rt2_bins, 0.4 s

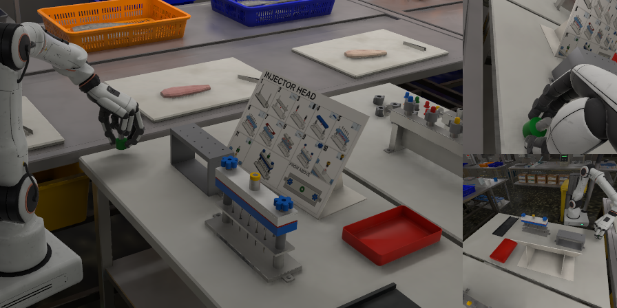R 522 196 899, 0 0 -100, 70 -72 0, 25, tips 22 41 176, 34 86 178, 8 88 178, -14 59 81, -30 59 73. Base. Camera -518 -1332 1811, 62 63 -46, 72 -69 4

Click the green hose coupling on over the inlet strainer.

0 127 127 138 128 128 129 237 128 128 128 128 128 128 128 128 128 128 128 128 128 128 128 128 128 128
